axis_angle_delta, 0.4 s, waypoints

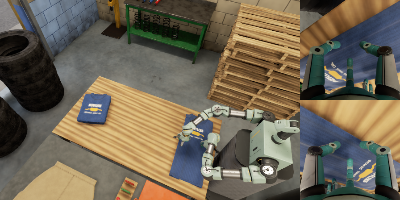R 586 5 48, 0 0 -100, 0 -100 0, 56, tips 0 -36 147, 31 18 147, -31 18 147. L 372 6 47, 0 0 -100, 0 100 0, 56, tips 0 36 147, 31 -18 147, -31 -18 147. Base. Camera 681 802 1604, 18 -58 -80, -94 -34 4

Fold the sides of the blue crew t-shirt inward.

right position: 0.0 0.1 -3.1; rotation: 0.10 -0.39 0.92 0.4; gripper: 5.6; thumb: 0.0 0.0 0.0; index: 0.0 0.0 0.0; middle: 0.0 0.0 0.0
left position: 0.1 0.0 -3.1; rotation: -0.19 -0.23 0.95 0.2; gripper: 5.6; thumb: 0.0 0.1 0.0; index: 0.0 0.0 0.0; middle: 0.0 0.0 0.0
base: 0.0 0.0 0.0
